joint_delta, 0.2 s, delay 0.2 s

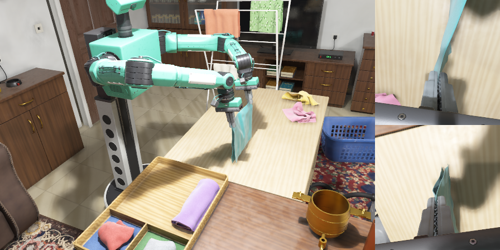R joints 106 26 -116 91 -86 66 -26, 672 -114 993, 20 0 -98, -98 1 -20, 2. L joints 85 32 -86 91 76 -85 -31, 674 136 992, 20 0 -98, -98 0 -20, 2. Torso joints 661. Base. Camera 1060 -1191 1668, -43 75 -51, 88 46 -7

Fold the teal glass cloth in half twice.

R499516469576386445604498 L485527471573419550563498 T499 B500500500
